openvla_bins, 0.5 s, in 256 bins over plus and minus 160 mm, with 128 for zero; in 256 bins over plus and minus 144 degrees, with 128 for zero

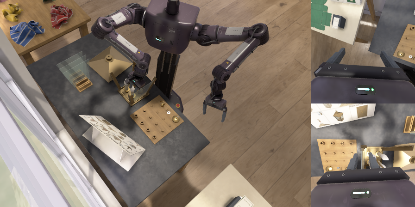R -148 -97 1677, -29 51 81, -70 -69 18, 33. L 340 73 1498, 1 83 56, -78 -34 52, 110. Base. Camera 1725, 7 -47 -88

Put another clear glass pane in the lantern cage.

65 156 92 124 127 124 76 128 128 128 128 128 128 255 128 128 128
